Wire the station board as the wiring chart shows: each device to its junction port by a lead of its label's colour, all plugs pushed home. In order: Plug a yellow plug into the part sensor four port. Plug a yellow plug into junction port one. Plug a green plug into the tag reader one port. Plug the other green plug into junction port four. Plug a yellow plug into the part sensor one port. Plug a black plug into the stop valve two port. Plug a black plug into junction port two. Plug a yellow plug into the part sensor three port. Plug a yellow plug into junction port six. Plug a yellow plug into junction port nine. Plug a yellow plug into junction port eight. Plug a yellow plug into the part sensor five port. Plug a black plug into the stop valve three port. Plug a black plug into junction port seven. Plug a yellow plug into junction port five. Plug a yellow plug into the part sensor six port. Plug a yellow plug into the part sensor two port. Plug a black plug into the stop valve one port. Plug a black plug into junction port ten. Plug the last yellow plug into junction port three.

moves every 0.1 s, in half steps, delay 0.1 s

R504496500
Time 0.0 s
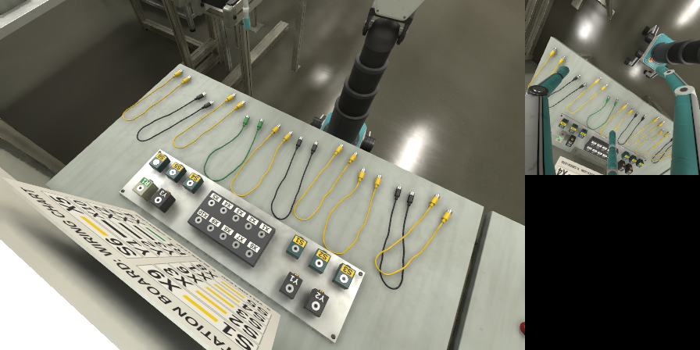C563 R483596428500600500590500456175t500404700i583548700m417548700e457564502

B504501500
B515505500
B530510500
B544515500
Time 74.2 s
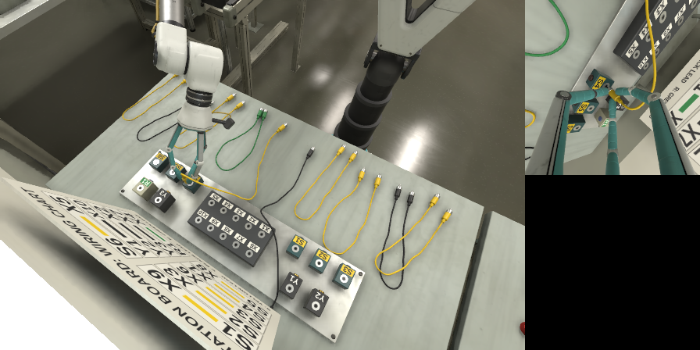C563 R442654329473579445465439429015t500485700i511506702m489507702e450566452

hold
hold
hold
hold
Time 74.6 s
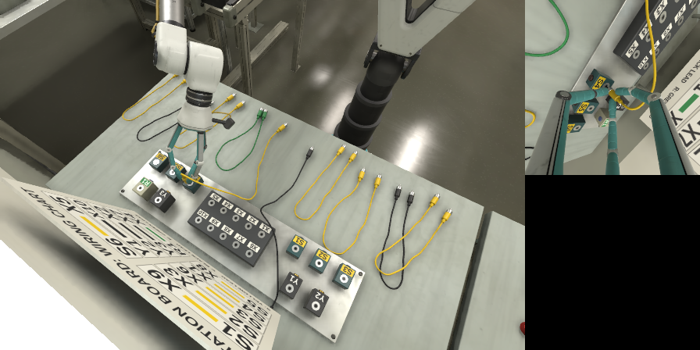C563 R442654329473579445465439429015t500485700i511506702m489507702e450566452

hold
hold
hold
hold
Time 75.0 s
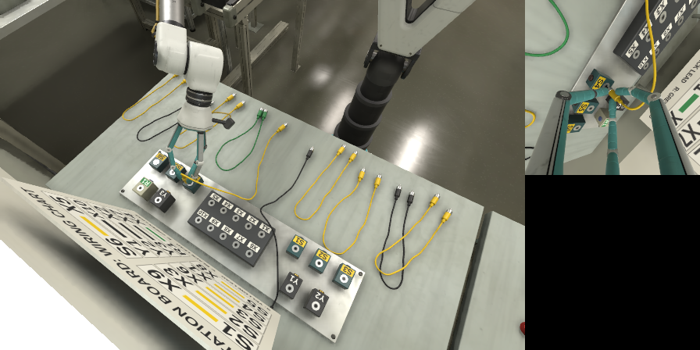C563 R442654329473579445465439429015t500485700i511506702m489507702e450566452

R504496500
R504494500
R506494503
R510494503
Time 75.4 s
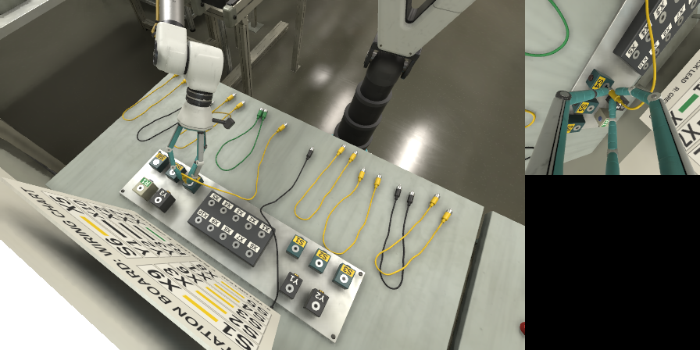C563 R442653329473579445465439429015t500485700i511506702m489507702e450566452

R510496505
R508498503
R504500502
hold
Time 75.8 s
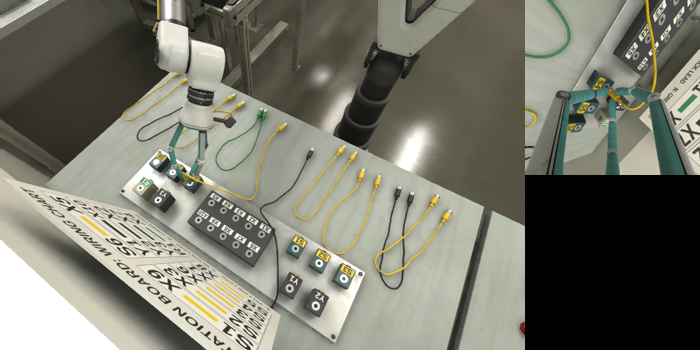C563 R443653330472579445465439429015t500485700i511506702m489507702e450566452

R504500500
R504500500
hold
R504500502
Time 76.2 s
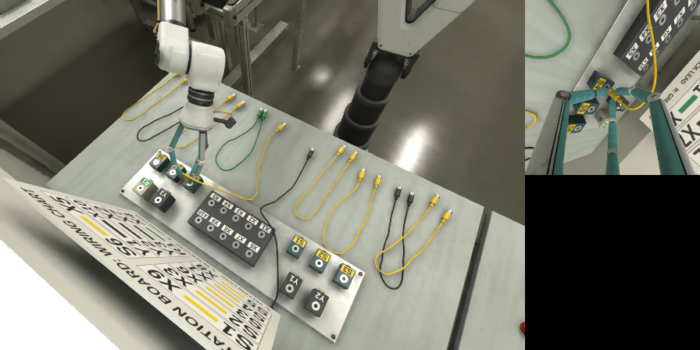C563 R443654329472579445465439429015t500485700i511506702m489507702e450566452

R504500502
R504502502
hold
R504502500
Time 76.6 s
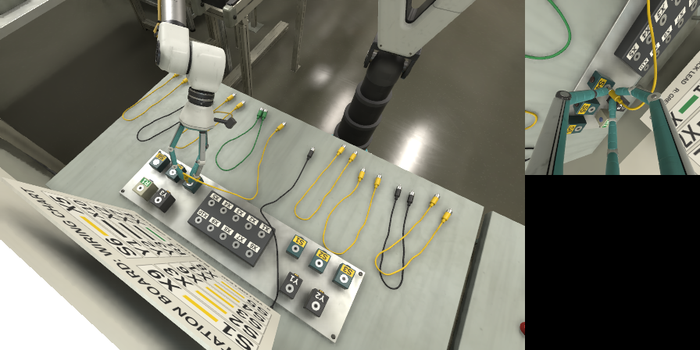C563 R443654330472579445465438429015t500485700i511506702m489507702e450566452

R502502500
hold
R502496500
hold
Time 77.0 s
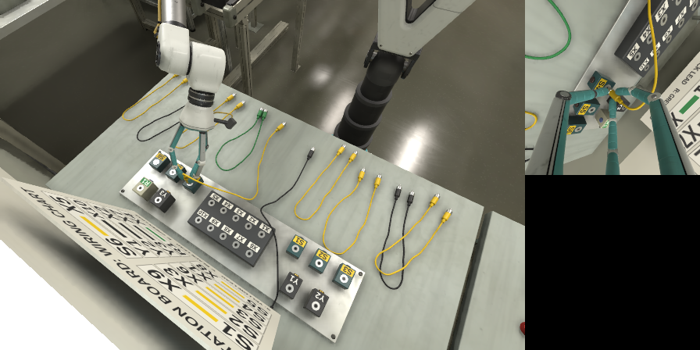C563 R443654330472579445465438429015t500485700i511507702m489507702e450567452

hold
hold
hold
hold
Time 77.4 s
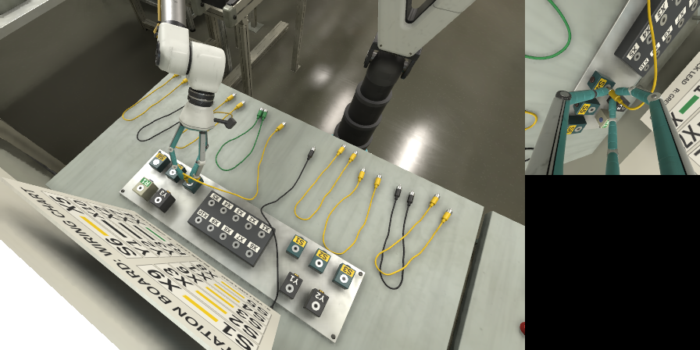C563 R443654330473579445465439429015t500485700i511506702m489507702e450567452

hold
hold
hold
hold
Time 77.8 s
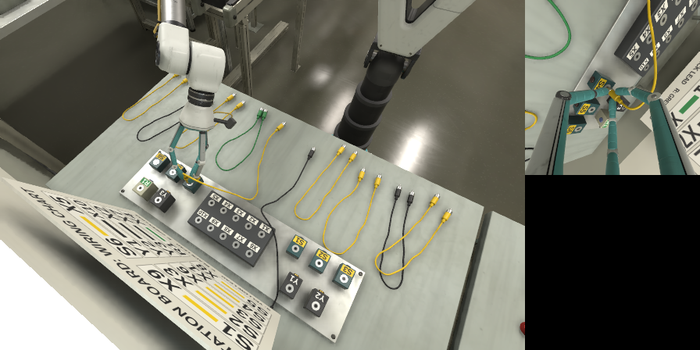C563 R443654330473579445465439429015t500485700i511506702m489507702e450567452

hold
hold
R504498502
hold
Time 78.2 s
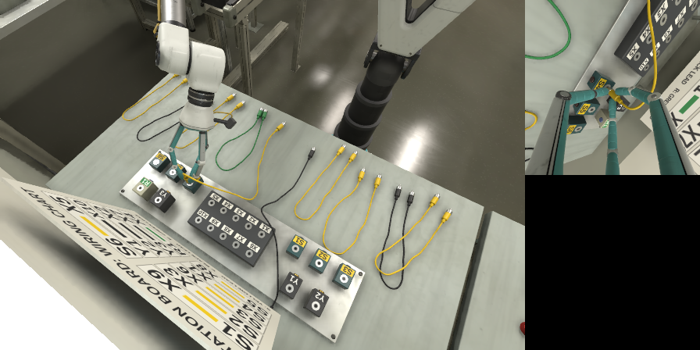C563 R443654330473579445465439429015t500485700i511506702m489507702e450567452

hold
hold
hold
hold
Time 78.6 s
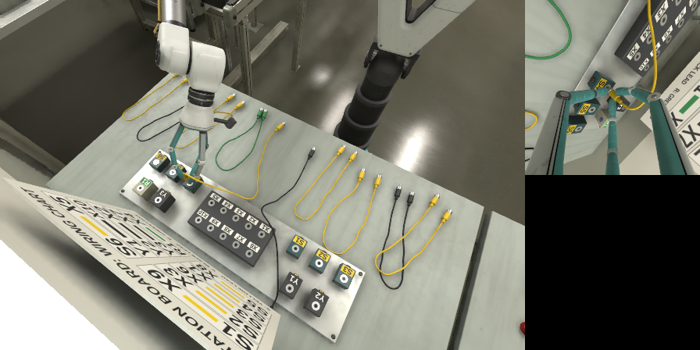C563 R443654330472579445465439429015t500485700i511506702m489507702e450567452

hold
hold
hold
hold
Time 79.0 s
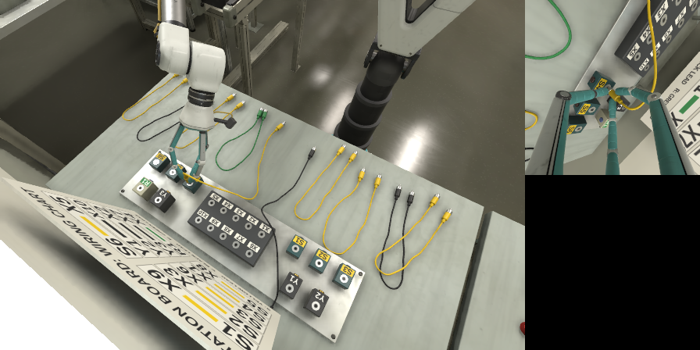C563 R443654330473579445465439429015t500485700i511506702m489507702e450567452

hold
hold
hold
hold
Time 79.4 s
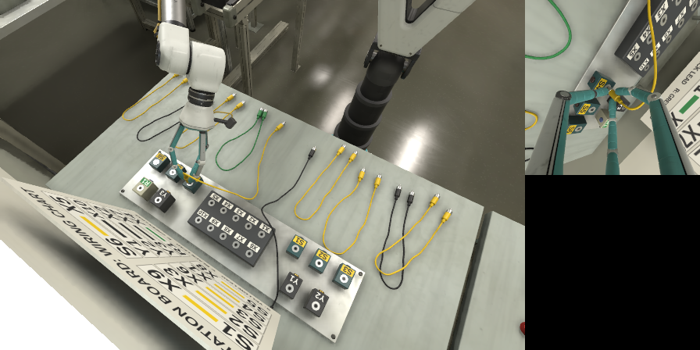C563 R443654330473579445465439429015t500485700i511506702m489507702e450567452

hold
hold
R502498500
R502500500
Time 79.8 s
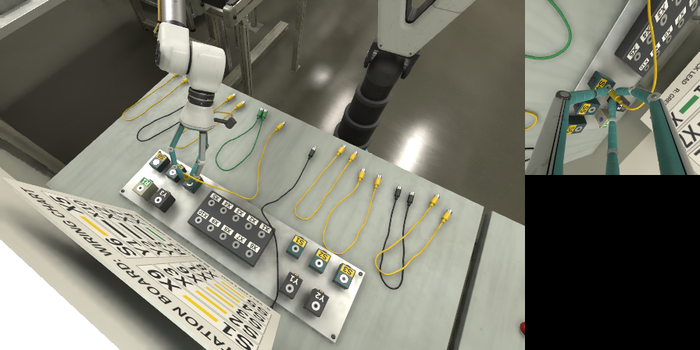C563 R443654330473579445465439429015t500485700i511506702m489507702e450567452

hold
hold
R504500502
R504502500
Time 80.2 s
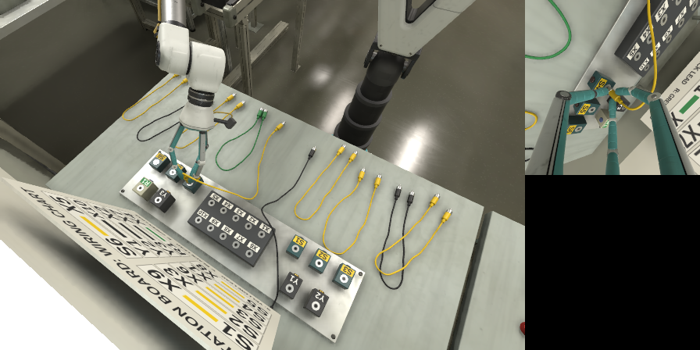C563 R443654330472579445465438429015t500485700i511506702m489507702e450567452

hold
R502504500
R502504500
hold
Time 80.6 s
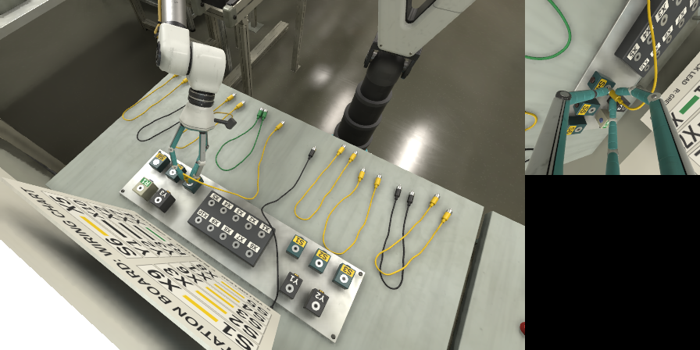C563 R443655330472579445465438429015t500485700i511507702m489508702e450567452

R504504502
hold
R504506502
hold
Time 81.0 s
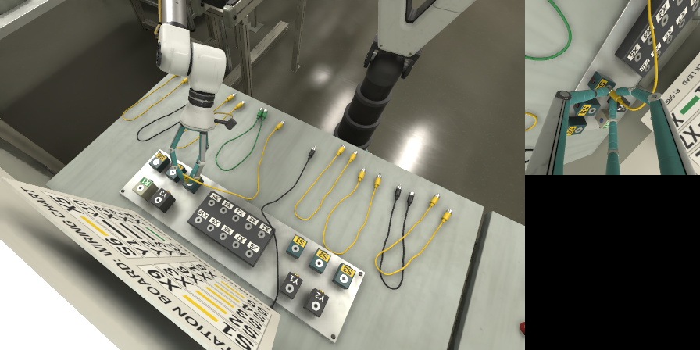C563 R443655330472579445465438429016t500485700i511507702m489508702e450567452

R502506500
R502502498
hold
hold
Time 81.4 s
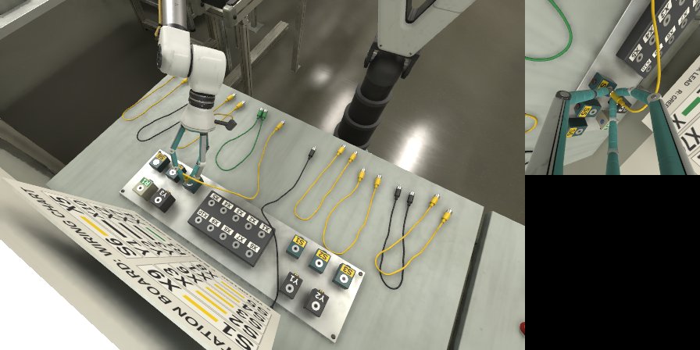C563 R443656330473579445465439429014t500485700i510507701m490507702e450567452

R502502500
hold
hold
R502502502
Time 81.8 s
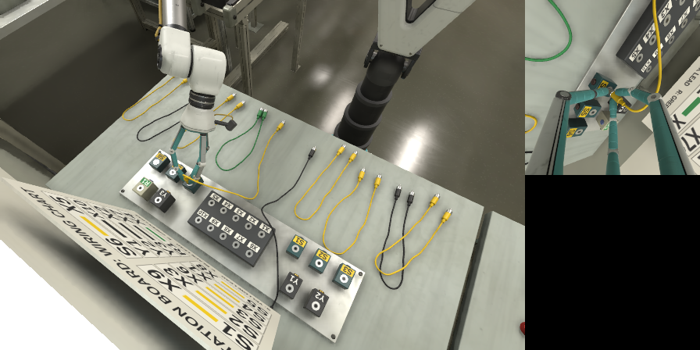C563 R443656330472579445465438429014t500485700i510507701m490508702e449567452

R502504502
hold
R502504502
R502502500
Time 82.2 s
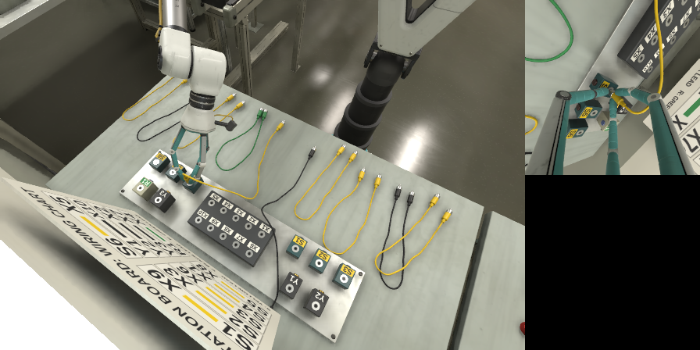C563 R443657330473579445465439429013t500485700i509507701m491507701e449567452

hold
R504502500
hold
Ri494498498m506498498
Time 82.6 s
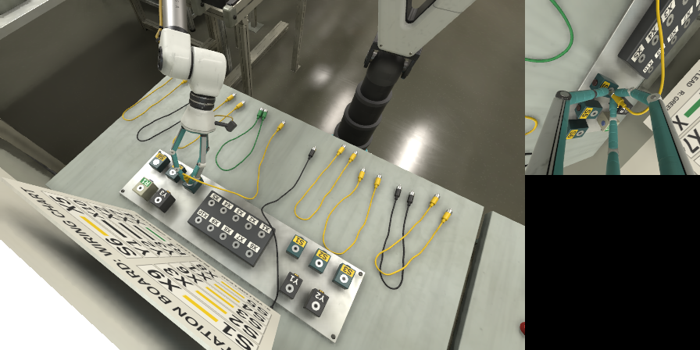C563 R443657330472579445465438429012t500485700i508507701m492507701e449567452

Rt500499500
Rt500498500i493498498
Rm507497498
Rt500497500
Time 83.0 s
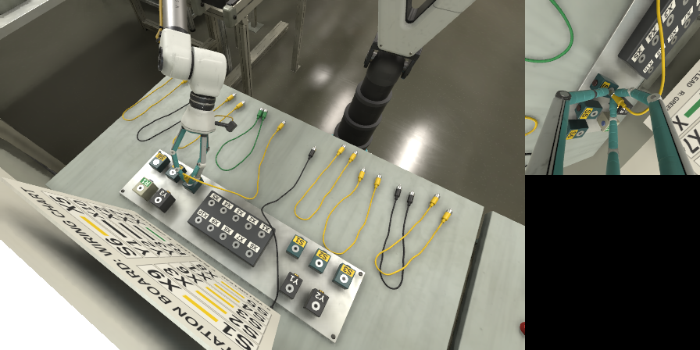C563 R443657330472579445465438429012t500485699i508507701m492507701e449567451

hold
hold
hold
hold
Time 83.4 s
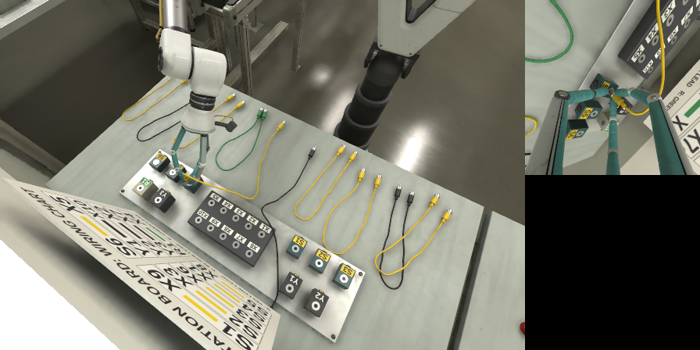C563 R443657330472579445465438429012t500484699i508506701m492507701e449567451

hold
hold
hold
hold
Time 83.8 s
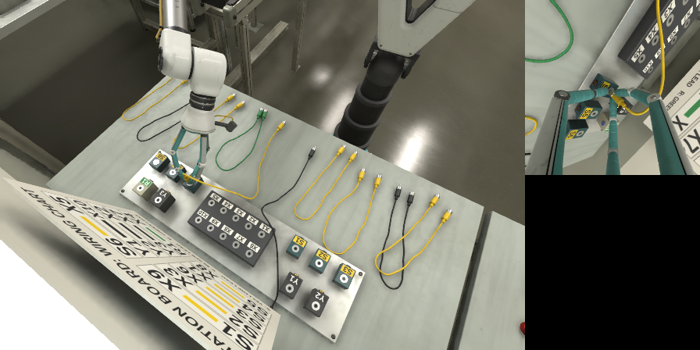C563 R443657330472579445465438429012t500484699i508506701m492507701e449567451

hold
hold
hold
hold
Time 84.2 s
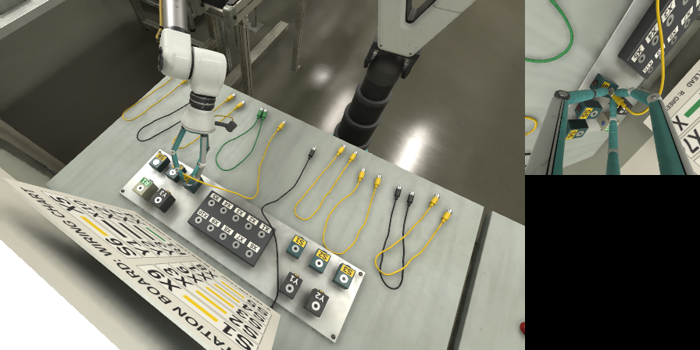C563 R443657330472579445465438429012t500484699i508506701m492507701e449567451

hold
hold
hold
hold
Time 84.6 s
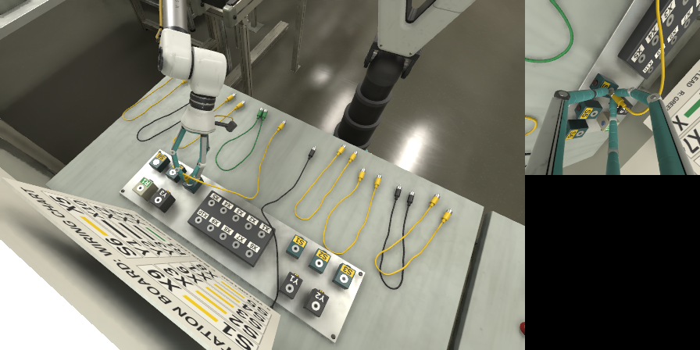C563 R443657330472579445465438429012t500484699i508506701m492507701e449567451

hold
hold
hold
hold
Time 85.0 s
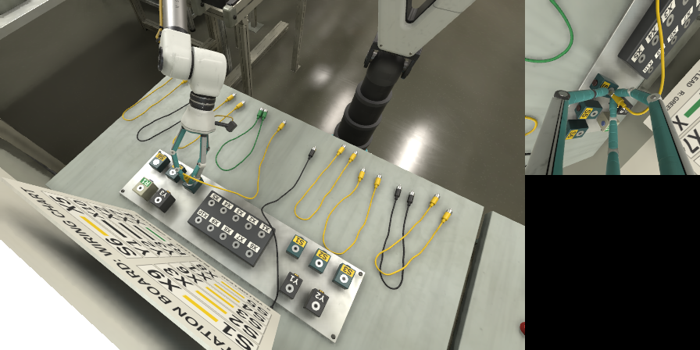C563 R443657330472579445465438429012t500484699i508506701m492507701e449567451

hold
hold
hold
hold
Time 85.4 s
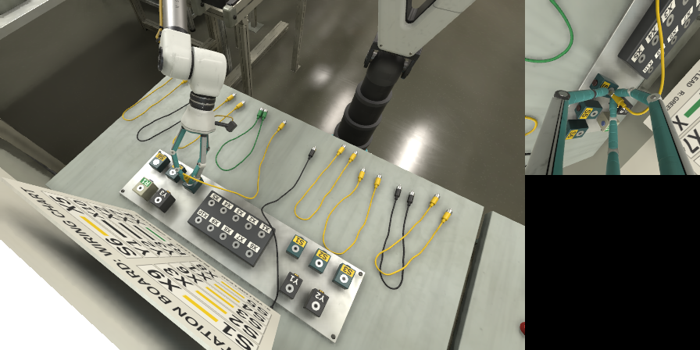C563 R443657330472579445465438429012t500484699i508506701m492507701e449567451

hold
hold
hold
hold
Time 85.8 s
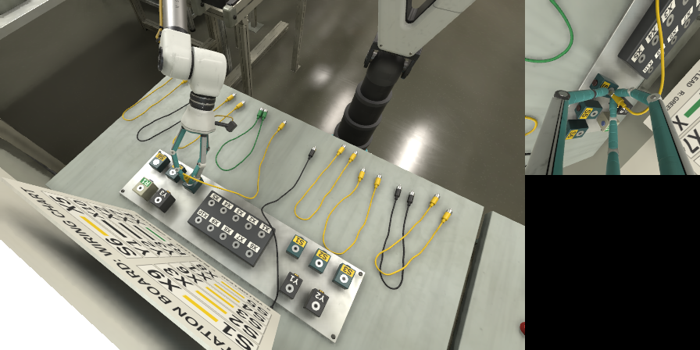C563 R443657330472579445465438429012t500484699i508506701m492507701e449567451

hold
hold
hold
hold
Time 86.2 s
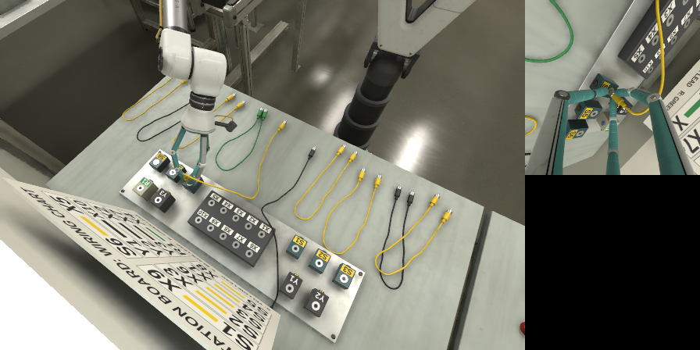C563 R443657330472579445465438429012t500484699i508506701m492507701e449567451

hold
hold
hold
hold
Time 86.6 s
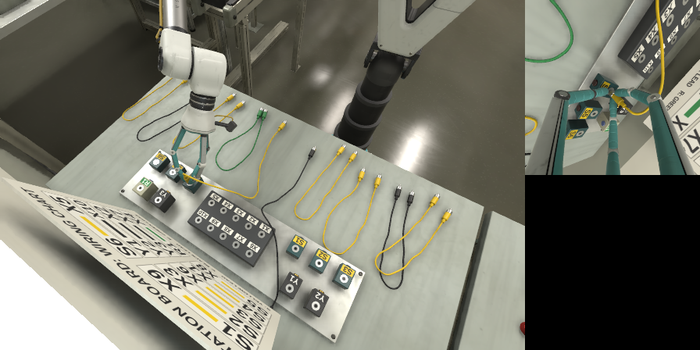C563 R443657330472579445465438429012t500484699i508506701m492507701e449567451

hold
hold
hold
hold
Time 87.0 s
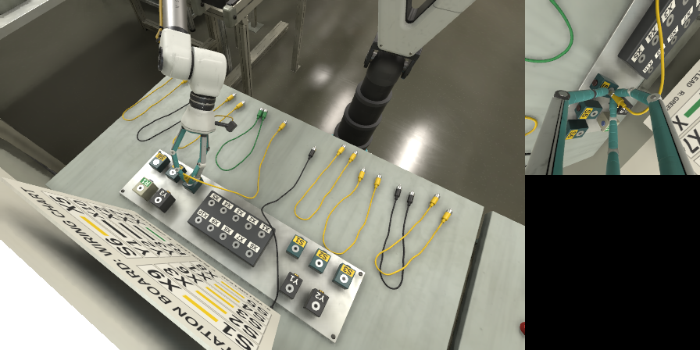C563 R443657330472579445465438429012t500484699i508506701m492507701e449567451

hold
hold
hold
hold
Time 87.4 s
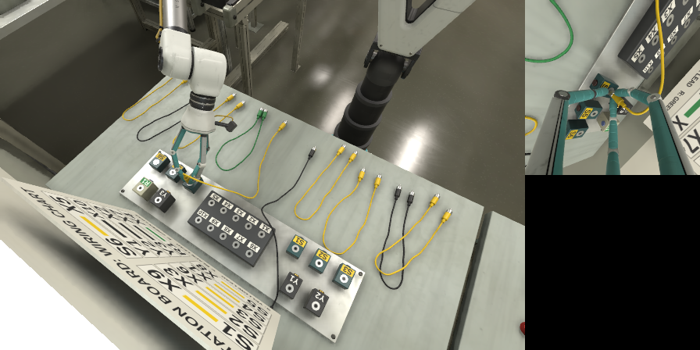C563 R443657330472579445465438429012t500484699i508506701m492507701e449567451

hold
hold
hold
hold
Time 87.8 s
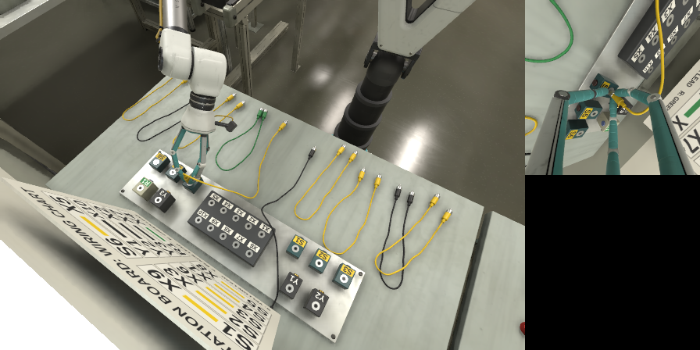C563 R443657330472579445465438429012t500484699i508506701m492507701e449567451

hold
hold
hold
hold
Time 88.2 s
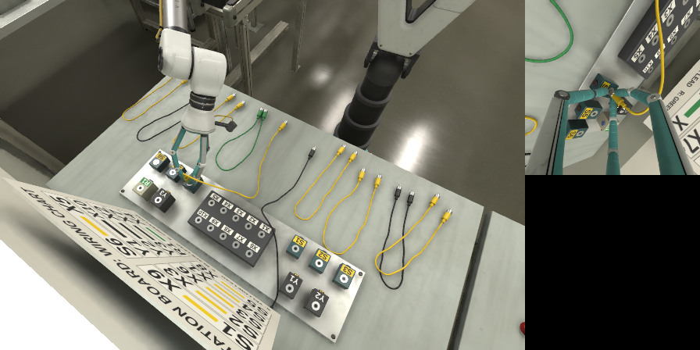C563 R443657330472579445465438429012t500484699i508506701m492507701e449567451

hold
hold
hold
hold
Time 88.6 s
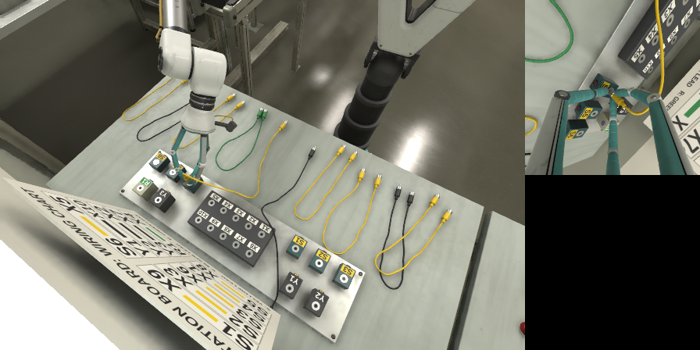C563 R443657330472579445465438429012t500484699i508506701m492507701e449567451

hold
hold
hold
hold
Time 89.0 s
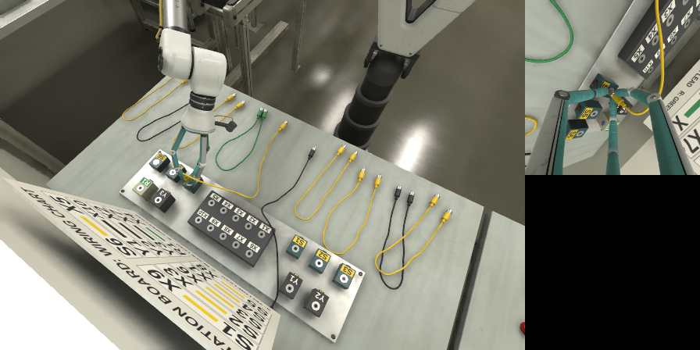C563 R443657330472579445465438429012t500484699i508506701m492507701e449567451

hold
hold
hold
hold
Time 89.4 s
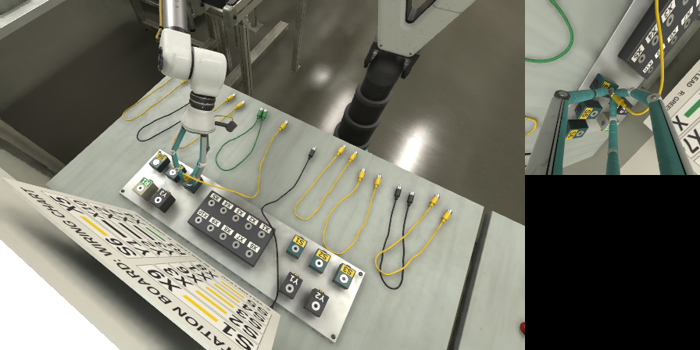C563 R443657330472579445465438429012t500484699i508506701m492507701e449567451

hold
hold
hold
Rt500501501i504502500m497502500
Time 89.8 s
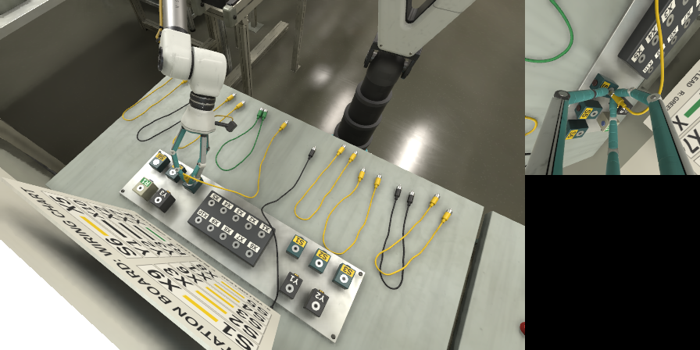C563 R443657330472579445465438429012t500484699i508506701m492507701e449567451

Rt500502501i503502499m496502500
Rt500502501m496502500
Rt500500501i503502500m499501500
Rt500497501i502501501m501500500
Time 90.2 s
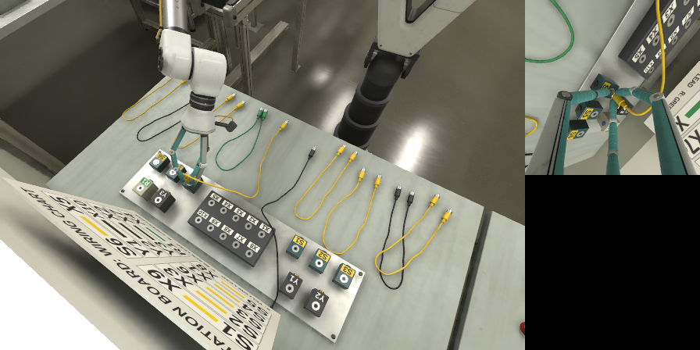C563 R443658330473579445465439429015t500487700i511508700m488509701e449567451

Rt500494501i501500501m502499500
Rt500496500
hold
Rt500496500i499500500
